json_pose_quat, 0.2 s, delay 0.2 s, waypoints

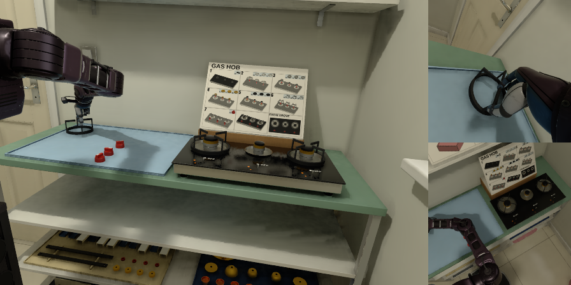R 627 79 61, 7 6 -100, 79 60 9, 25, tips 13 13 105, 14 64 106, 5 37 54, -8 34 49, -18 33 44. Base. Camera -537 -591 417, 94 5 -33, 7 -100 6
{"arm": {"position": [0.627, 0.079, 0.061], "rotation": [0.019, 0.445, 0.894, 0.043], "gripper": 0.025, "thumb": [0.013, 0.013, 0.105], "index": [0.014, 0.064, 0.106], "middle": [0.005, 0.037, 0.054], "ring": [-0.008, 0.034, 0.049], "little": [-0.018, 0.033, 0.044]}, "base": [0.000, 0.000, 0.000]}

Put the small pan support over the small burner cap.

{"arm": {"position": [0.627, 0.079, 0.073], "rotation": [0.023, 0.450, 0.892, 0.042], "gripper": 0.010, "thumb": [0.015, 0.038, 0.099], "index": [0.016, 0.039, 0.098], "middle": [0.005, 0.038, 0.053], "ring": [-0.009, 0.035, 0.047], "little": [-0.018, 0.034, 0.043]}, "base": [0.000, 0.000, 0.001]}
